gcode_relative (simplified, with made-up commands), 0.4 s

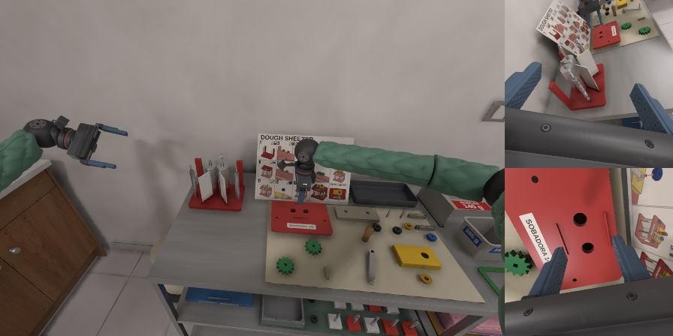R 736 -331 973, 1 -1 -100, 96 -28 1, 57. L 845 297 1199, -11 -94 -31, -79 28 -55, 110. Base. Camera 150 -17 1570, 79 -16 -59, -20 -98 0

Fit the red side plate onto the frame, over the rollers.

T1 G91 G1 X-1.6 Y-4.2 Z-12.0 A0.0 B0.1 C0.0 S4.9
T2 G91 G1 X0.9 Y-0.3 Z-0.6
M100 (base) 0.0 -0.1 0.0
